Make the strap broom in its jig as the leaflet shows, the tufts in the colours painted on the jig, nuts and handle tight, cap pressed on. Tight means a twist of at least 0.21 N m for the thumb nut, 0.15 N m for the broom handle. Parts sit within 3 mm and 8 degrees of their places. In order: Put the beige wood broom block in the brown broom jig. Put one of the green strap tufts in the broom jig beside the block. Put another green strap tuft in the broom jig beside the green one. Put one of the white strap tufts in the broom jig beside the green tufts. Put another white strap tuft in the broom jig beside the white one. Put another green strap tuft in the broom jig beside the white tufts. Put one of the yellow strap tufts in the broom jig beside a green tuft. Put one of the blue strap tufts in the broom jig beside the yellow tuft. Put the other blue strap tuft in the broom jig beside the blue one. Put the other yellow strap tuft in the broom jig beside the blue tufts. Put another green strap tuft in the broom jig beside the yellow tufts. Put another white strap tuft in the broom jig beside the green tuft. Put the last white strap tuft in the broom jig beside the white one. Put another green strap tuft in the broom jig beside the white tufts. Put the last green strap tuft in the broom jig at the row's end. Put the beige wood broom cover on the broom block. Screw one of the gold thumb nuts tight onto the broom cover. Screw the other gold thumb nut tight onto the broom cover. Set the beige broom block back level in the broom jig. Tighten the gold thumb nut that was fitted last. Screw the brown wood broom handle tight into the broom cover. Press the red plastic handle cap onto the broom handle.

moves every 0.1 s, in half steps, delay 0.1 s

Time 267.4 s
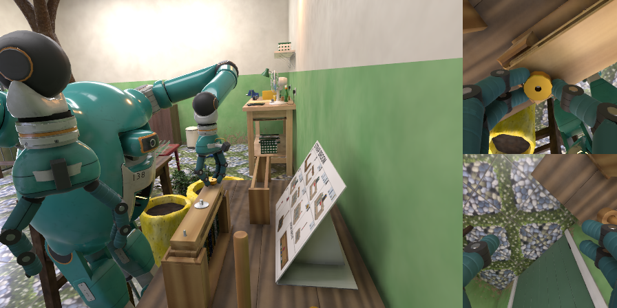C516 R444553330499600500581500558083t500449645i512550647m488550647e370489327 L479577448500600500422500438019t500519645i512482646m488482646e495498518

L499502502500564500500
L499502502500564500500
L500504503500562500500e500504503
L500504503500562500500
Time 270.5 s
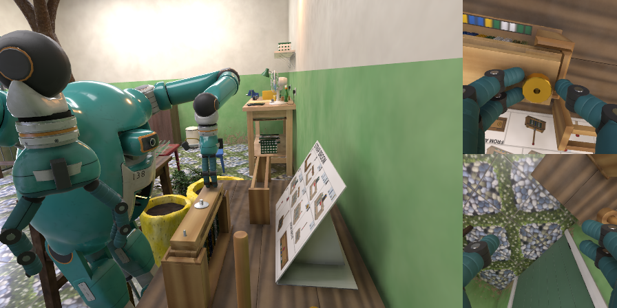C516 R444553330500600500581500558083t500449645i512550647m488550647e369488327 L479578449500600500504500600036t500527646i512474646m488474646e496504521

Lm500494500
Lm500497500
Lm500501500
Lm500503500
hold
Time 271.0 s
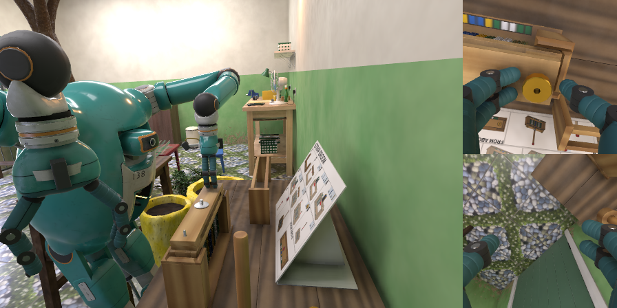C516 R444553330500600500581500558083t500449645i512550647m488550647e369488327 L480578449500600500504500600041t500529646i512472646m488470646e496504521

hold
L500500500500480500500
L500498500500458500500e500490500
L499498502500432500500
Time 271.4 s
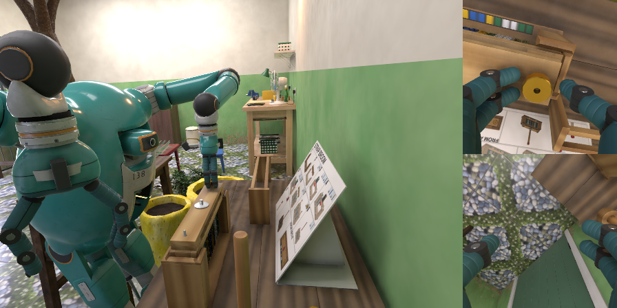C516 R444553330500600500581500558083t500449645i512550647m488550647e370488327 L480578449500600500489500599040t500529646i512472646m488472646e496503520

L499496502500412500500
L498496499500406500500
L500500497500404500500e498488496
L500500497500402500500
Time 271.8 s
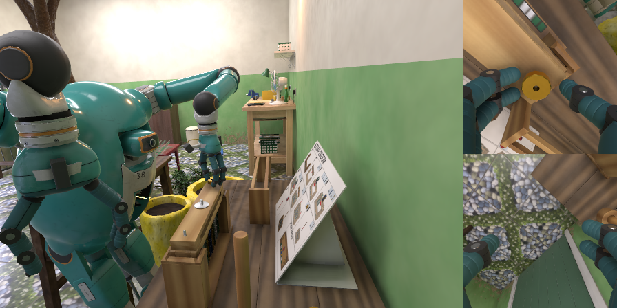C516 R444553330500600500581500558083t500449645i512550647m488550647e369489327 L479577449500600500429500571040t500529646i512472646m488472646e496502520

L500500497500402500500
L500500500500402500500
L500500500500404500500e497488497
L500500500500404500500
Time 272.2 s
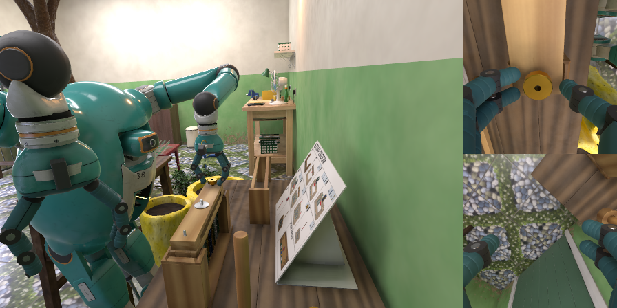C516 R444553330500600500581500558083t500449645i512550647m488550647e369489327 L479577449500600500401500515040t500529646i512472646m488472646e496501520

L500500497500402500500
L500502497500402500500
L501500498500404500500e498488496
L500500500500404500500
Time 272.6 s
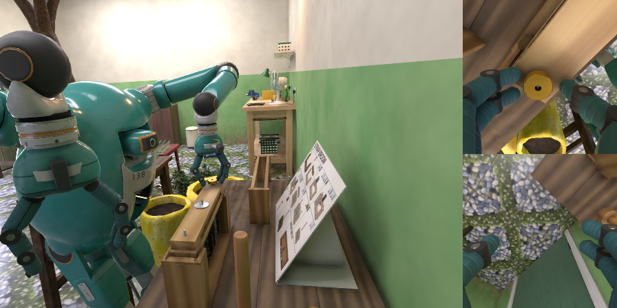C516 R444553330500600500581500558083t500449645i512550647m488550647e370489327 L479577448500600500421500439040t500529646i512472646m488472646e495498519

L500500500500402500500
L501498498500402500500
L501500498500404500500e495486496
L500500500500404500500
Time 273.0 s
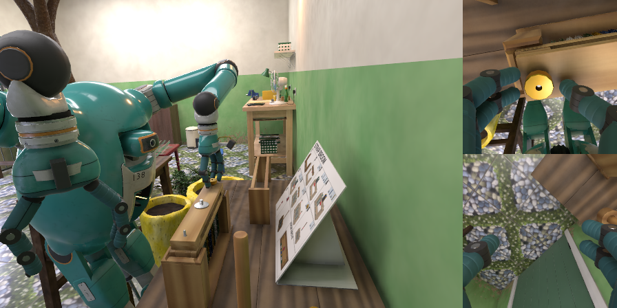C516 R444553330500600500581500558083t500449645i512550647m488550647e369489327 L479577448500600500481500402040t500529646i512472646m488472646e494496518

L500500500500402500500
L502502501500402500500
L503500500500402500500e497484495
L502500501500402500500
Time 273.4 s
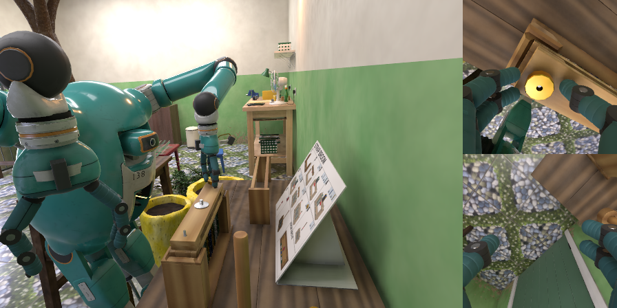C516 R444553330500600500581500558083t500449645i512550647m488550647e370489327 L480577448500600500551500414040t500529646i512472646m488472646e494493517

L502500501500404500500
L502500501500404500500
L502502501500404500500e494486495
L500500500500404500500
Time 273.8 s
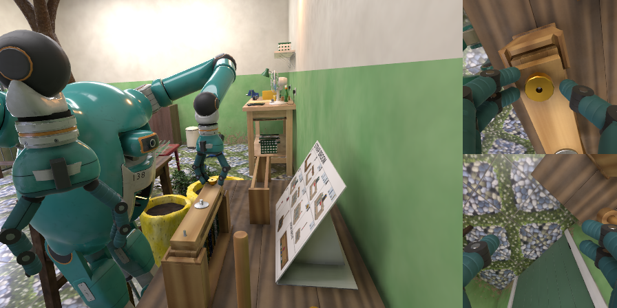C516 R444553330500600500581500558083t500449645i512550647m488550647e369489327 L480577449500600500591500459040t500529646i512472646m488472646e493491517

L499498502500402500500
L499502502499402502500
L502500501500402500500e495482493
L500500503500402500500
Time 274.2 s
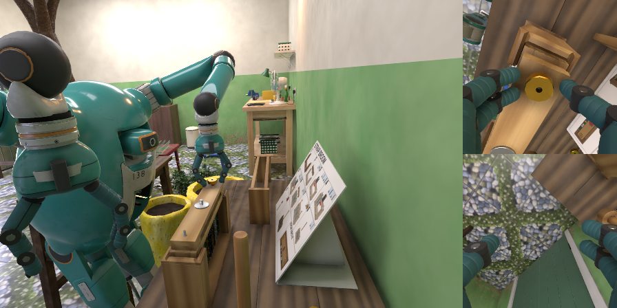C516 R444553330500600500581500558083t500449645i512550647m488550647e370488327 L480577449500600499595500530040t500529646i512472646m488472646e492489517

L497500500500406500500
L500498500500424500500
L500500500500444500500
L500500500500470500500
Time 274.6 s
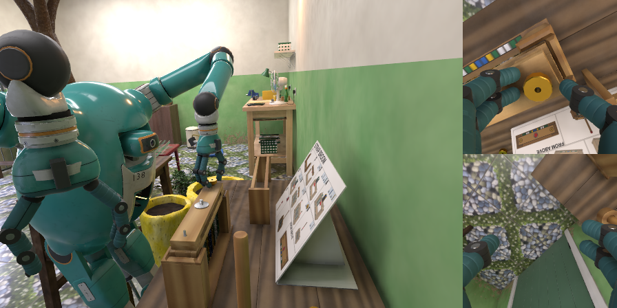C516 R444553330500600500581500558083t500449645i512550647m488550647e369489327 L480577449500600500557500582040t500529646i512472646m488472646e491485515

L500500500
hold
hold
Lt500495500i500504500m500504500
hold
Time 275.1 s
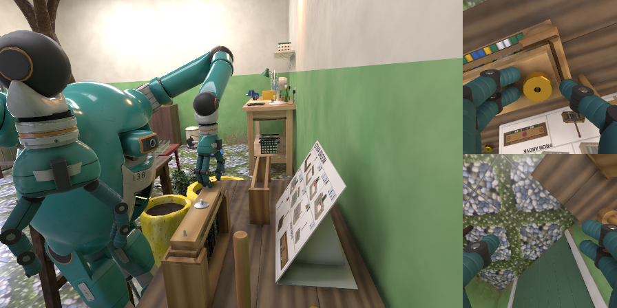C516 R444553330500600500581500558083t500449645i512550647m488550647e369489327 L480577449500600500553500585039t500528646i512473646m488472646e491485515

Lt500495500i500504500m500504500
Lt500495500i500504500m500504500
Lt500495500i500504500m500504500
Lt500495500i500504500m500504500
